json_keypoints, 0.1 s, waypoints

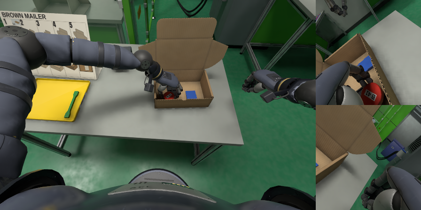R 496 -332 936, 24 5 -97, 94 23 25, 0, tips 14 45 123, 20 52 125, 4 50 125, -13 51 121, -28 53 109. L 501 -22 857, 0 0 -100, -13 99 0, 45, tips 15 -18 124, 24 -77 125, 6 -78 125, -10 -43 56, -22 -42 51. Camera 119 4 1388, 52 3 -85, 6 -100 0
{"right": {"points": [467.5, -337.9, 1052.5, 487.1, -334.2, 933.7, 505.9, -329.6, 938.7], "thumb": [13.9, 44.7, 123.2], "index": [20.5, 52.0, 125.4], "middle": [4.0, 50.3, 124.6], "ring": [-12.6, 51.1, 121.5], "little": [-27.5, 53.2, 109.3]}, "left": {"points": [501.4, -22.4, 976.9, 496.8, 10.0, 857.0, 505.0, -54.3, 856.8], "thumb": [15.0, -17.9, 124.2], "index": [23.8, -77.3, 125.1], "middle": [6.3, -78.2, 125.0], "ring": [-9.9, -42.6, 55.8], "little": [-21.9, -42.2, 50.9]}}

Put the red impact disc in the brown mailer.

{"right": {"points": [467.6, -337.5, 1052.3, 487.1, -333.8, 933.5, 506.0, -329.4, 938.4], "thumb": [17.0, 58.6, 117.4], "index": [19.8, 43.2, 121.8], "middle": [4.3, 47.4, 123.2], "ring": [-12.6, 51.4, 121.5], "little": [-27.5, 53.5, 109.3]}, "left": {"points": [500.0, -21.3, 963.3, 497.0, 3.3, 843.2, 503.8, -46.8, 843.4], "thumb": [16.2, -34.0, 121.1], "index": [22.8, -68.4, 123.9], "middle": [6.3, -69.2, 123.1], "ring": [-10.0, -42.8, 55.7], "little": [-21.5, -42.2, 50.7]}}
